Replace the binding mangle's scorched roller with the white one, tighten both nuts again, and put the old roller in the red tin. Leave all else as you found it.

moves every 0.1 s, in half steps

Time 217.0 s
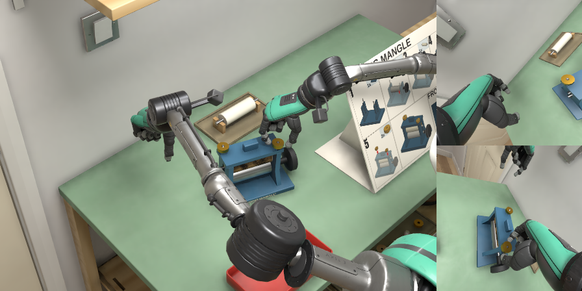C545 R536753510501600500402501520019t514524625i515570626m507544570r490541562l478539555e639717534 L472739492500600500544500410032t515485624i515421625m506456574r490460566l478461560e520693395

Rm500499504r500500502l500500503
Rm500500502r500500502
Rm500500502l500500502
Rr500500502
Rr500499501
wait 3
R500500500500510500500
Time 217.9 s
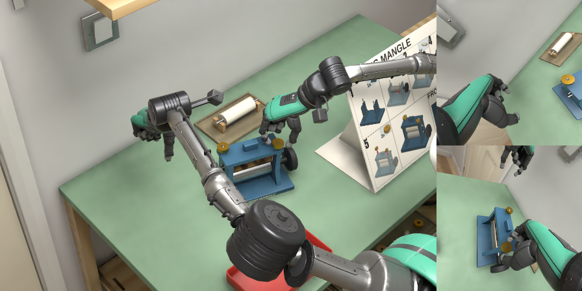C545 R536753510501600500402501520018t514524625i515570626m506543574r490540566l478539559e639717534 L472739492500600500544500410032t515485624i515421625m506456574r490460566l478461560e520693395

R500500500500534500500
R502498499500554500500
R502498499502562499500
R501498497503564501500
R500500500503564501500
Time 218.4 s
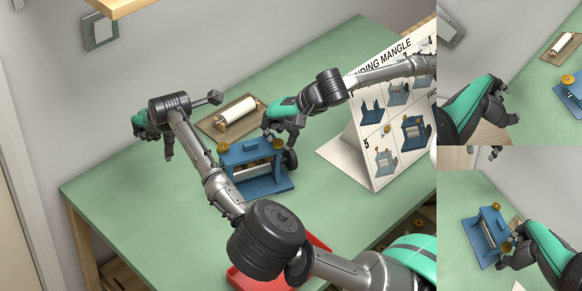C545 R536753510501600500420501561018t514524625i515570626m506543574r490540566l478539559e633713531 L472739492500600500544500410032t515485624i515421625m506456574r490460566l478461560e520693395

R500500500502564499500
R500500500502564499500
R499498498502562499500
R499498498502552499500
R500500500502530499500
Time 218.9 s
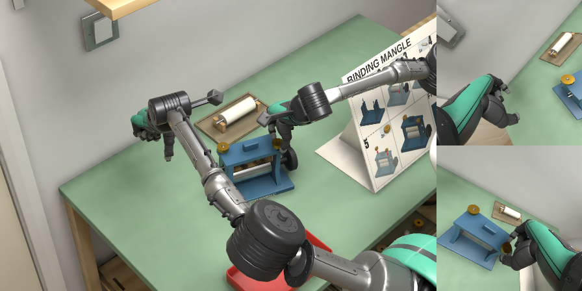C545 R536753510501600500460500592018t514524625i515570626m506543574r490540566l478539559e622710523 L472739492500600500544500410032t515485624i515421625m506456574r490460566l478461560e520693395

hold
hold
hold
R502498499
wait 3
Rt501505500i500495500
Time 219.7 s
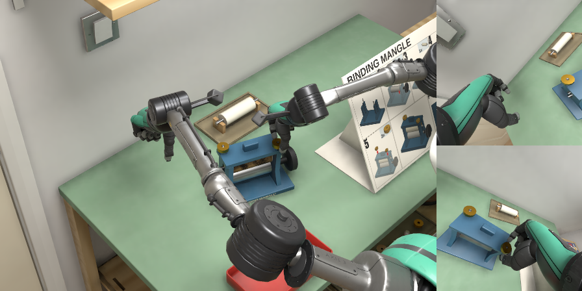C545 R536753511502600501468500595018t514524625i515570626m506543574r490540566l478539559e621710522 L472739492500600500544500410032t515485624i515421625m506456574r490460566l478461560e520693395

Rt501506500i500494500
Ri500494500
Rt500500499i500494500
Rt500502499i500497499
Rt501507498i501493498m500500499r500500499l501500499
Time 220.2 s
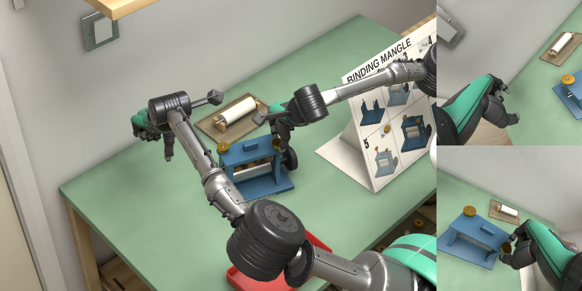C545 R536753511502600501468500595013t515526624i515564626m506543574r490540566l478539559e621710522 L472739492500600500544500410032t515485624i515421625m506456574r490460566l478461560e520693395

Rt501512498i502490497m500500497r500500497l501500497
Rt501514497i502488496
Rm500500497r500500497l500500497
Rm500500497r500500497l500500498
Rm500500497l500500498
